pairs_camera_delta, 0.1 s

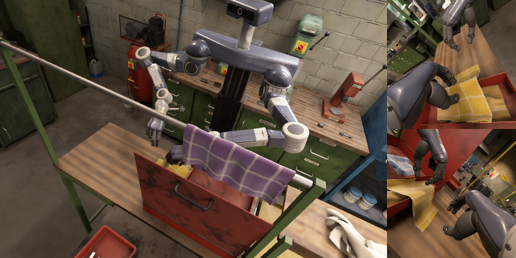R -182 65 1026, -19 91 36, -9 35 -93, 34, tips 14 22 124, 24 71 126, 6 71 125, -10 41 66, -21 39 60. L -80 154 955, -25 71 65, 95 32 2, 25, tips 15 -27 124, 23 -67 126, 6 -67 126, -10 -40 66, -22 -39 59. Base. Camera 873, 15 -73 -66

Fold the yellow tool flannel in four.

R: position x=-3 y=-6 z=-7 rotation rx=+1.2 ry=-0.6 rz=-0.6 grip=+1 thumb thumb_x=+0 thumb_y=+0 thumb_z=+0 index index_x=+0 index_y=+0 index_z=+0 middle middle_x=+0 middle_y=+1 middle_z=+0 ring ring_x=+0 ring_y=+0 ring_z=+0 little little_x=+0 little_y=+0 little_z=-1 | L: position x=-15 y=+3 z=+1 rotation rx=-1.2 ry=+7.3 rz=+3.8 grip=+1 thumb thumb_x=+0 thumb_y=+0 thumb_z=+0 index index_x=+0 index_y=+0 index_z=+0 middle middle_x=+0 middle_y=+0 middle_z=+0 ring ring_x=+0 ring_y=+0 ring_z=+0 little little_x=+0 little_y=+0 little_z=+0 | base forward=+0 left=+0 turn_left=+0.0
